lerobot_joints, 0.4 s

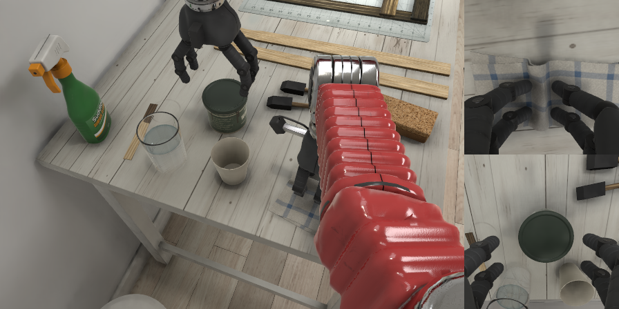R joints 104 11 -106 29 -74 88 17, 727 -217 123, 0 0 -100, -100 0 0, 97, tips 18 -57 147, 18 56 147, -18 57 147, -18 -57 147. L joints 102 -7 -111 71 -78 71 -22, 509 -124 16, 0 0 -100, -13 -99 0, 22, tips 18 19 147, 18 -19 147, -18 -19 147, -18 19 147. Torso joints 330. Camera 495 198 561, 27 -50 -82, -93 -37 -8
{"right_j1.pos": 103.6, "right_j2.pos": 11.1, "right_j3.pos": -106.3, "right_j4.pos": 28.9, "right_j5.pos": -74.0, "right_j6.pos": 88.1, "right_j7.pos": 16.6, "right_grip.pos": 77, "right_thumb_x.pos": 18.4, "right_thumb_y.pos": -56.8, "right_thumb_z.pos": 147.1, "right_index_x.pos": 18.4, "right_index_y.pos": 56.2, "right_index_z.pos": 147.0, "right_middle_x.pos": -18.4, "right_middle_y.pos": 57.0, "right_middle_z.pos": 147.0, "right_ring_x.pos": -18.4, "right_ring_y.pos": -56.9, "right_ring_z.pos": 147.0, "left_j1.pos": 102.3, "left_j2.pos": -7.1, "left_j3.pos": -111.1, "left_j4.pos": 71.3, "left_j5.pos": -78.0, "left_j6.pos": 71.1, "left_j7.pos": -22.2, "left_grip.pos": 17, "left_thumb_x.pos": 18.4, "left_thumb_y.pos": 18.8, "left_thumb_z.pos": 147.2, "left_index_x.pos": 18.4, "left_index_y.pos": -19.1, "left_index_z.pos": 146.8, "left_middle_x.pos": -18.4, "left_middle_y.pos": -19.1, "left_middle_z.pos": 146.8, "left_ring_x.pos": -18.4, "left_ring_y.pos": 19.3, "left_ring_z.pos": 146.9, "t1.pos": 330.2}

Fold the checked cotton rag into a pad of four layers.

{"right_j1.pos": 103.6, "right_j2.pos": 11.1, "right_j3.pos": -106.3, "right_j4.pos": 28.9, "right_j5.pos": -74.0, "right_j6.pos": 88.1, "right_j7.pos": 16.6, "right_grip.pos": 77, "right_thumb_x.pos": 18.4, "right_thumb_y.pos": -57.0, "right_thumb_z.pos": 147.1, "right_index_x.pos": 18.4, "right_index_y.pos": 56.6, "right_index_z.pos": 147.0, "right_middle_x.pos": -18.4, "right_middle_y.pos": 57.4, "right_middle_z.pos": 147.0, "right_ring_x.pos": -18.4, "right_ring_y.pos": -57.3, "right_ring_z.pos": 146.9, "left_j1.pos": 102.5, "left_j2.pos": -7.1, "left_j3.pos": -110.9, "left_j4.pos": 71.4, "left_j5.pos": -77.8, "left_j6.pos": 71.3, "left_j7.pos": -22.1, "left_grip.pos": 28, "left_thumb_x.pos": 18.4, "left_thumb_y.pos": 25.3, "left_thumb_z.pos": 146.3, "left_index_x.pos": 18.4, "left_index_y.pos": -27.4, "left_index_z.pos": 146.9, "left_middle_x.pos": -18.4, "left_middle_y.pos": -27.1, "left_middle_z.pos": 146.9, "left_ring_x.pos": -18.4, "left_ring_y.pos": 26.2, "left_ring_z.pos": 147.0, "t1.pos": 330.0}
